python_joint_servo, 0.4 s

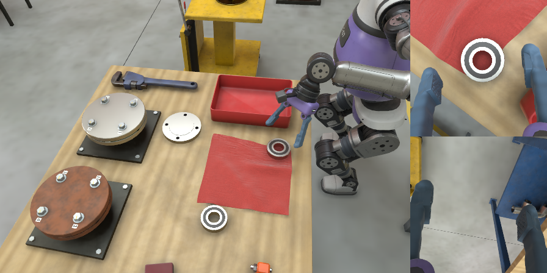R joints 119 9 -91 81 -62 98 -106, 445 5 201, 0 0 -100, 0 100 0, 100. L joints 55 103 -50 108 -105 78 58, 393 637 82, 31 36 -88, 75 -66 0, 96. Torso joints 160. Camera 455 1271 809, 17 -62 -77, -98 -20 -6
right.servo_j([2.073, 0.157, -1.584, 1.409, -1.088, 1.711, -1.858])
right.gripper.move(0.100)
left.servo_j([0.966, 1.800, -0.869, 1.881, -1.833, 1.362, 1.016])
left.gripper.move(0.096)
torso.move(0.160)

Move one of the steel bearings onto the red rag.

left.servo_j([0.908, 1.783, -0.959, 1.863, -1.890, 1.227, 1.061])
